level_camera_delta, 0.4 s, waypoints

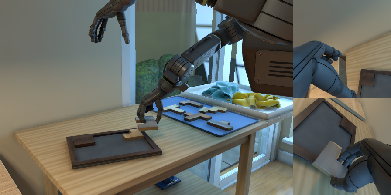R 18 333 882, 0 100 1, -99 0 -16, 26, tips 13 20 104, 20 58 105, 5 59 105, -8 35 47, -18 35 42. L -98 60 814, 0 100 0, 88 0 -47, 81, tips 13 10 103, 18 -89 104, 3 -90 105, -11 -90 102, -24 -88 86. Base. Camera 1204, 0 27 96, 100 -1 0

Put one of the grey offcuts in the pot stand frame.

R477515425499479500485t501516496i499493498m500493498r500500500l500500501 L500500499 B500500500
